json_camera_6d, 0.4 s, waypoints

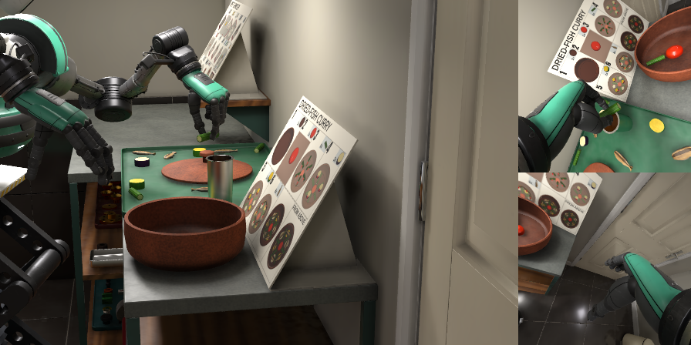R -288 1 1243, 1 96 27, 100 2 -9, 96, tips 15 -12 123, 21 106 124, 4 106 125, -13 107 122, -28 104 102. L -112 -87 1816, 3 94 33, -83 -16 54, 4, tips 15 -33 124, 16 -59 125, 7 -46 63, -10 -43 56, -22 -41 51. Base. Camera 582, 0 -96 -27
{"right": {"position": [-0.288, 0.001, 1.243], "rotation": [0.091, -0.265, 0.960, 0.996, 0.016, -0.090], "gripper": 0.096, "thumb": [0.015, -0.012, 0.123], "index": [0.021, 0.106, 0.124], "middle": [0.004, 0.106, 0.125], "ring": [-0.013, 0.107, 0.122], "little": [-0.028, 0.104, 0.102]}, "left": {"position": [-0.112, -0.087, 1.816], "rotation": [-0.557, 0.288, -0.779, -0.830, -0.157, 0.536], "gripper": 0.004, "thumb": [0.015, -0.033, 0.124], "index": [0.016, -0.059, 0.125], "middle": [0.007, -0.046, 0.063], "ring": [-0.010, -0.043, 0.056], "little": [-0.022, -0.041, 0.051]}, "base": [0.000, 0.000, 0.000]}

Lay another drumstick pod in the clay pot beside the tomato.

{"right": {"position": [-0.288, 0.002, 1.243], "rotation": [0.091, -0.267, 0.959, 0.996, 0.016, -0.090], "gripper": 0.096, "thumb": [0.015, -0.012, 0.123], "index": [0.021, 0.106, 0.124], "middle": [0.004, 0.106, 0.125], "ring": [-0.013, 0.107, 0.122], "little": [-0.028, 0.104, 0.102]}, "left": {"position": [-0.123, -0.029, 1.672], "rotation": [-0.685, 0.258, -0.682, -0.727, -0.182, 0.662], "gripper": 0.000, "thumb": [0.017, -0.044, 0.120], "index": [0.018, -0.048, 0.122], "middle": [0.006, -0.045, 0.063], "ring": [-0.010, -0.043, 0.056], "little": [-0.021, -0.041, 0.051]}, "base": [0.000, 0.000, 0.000]}
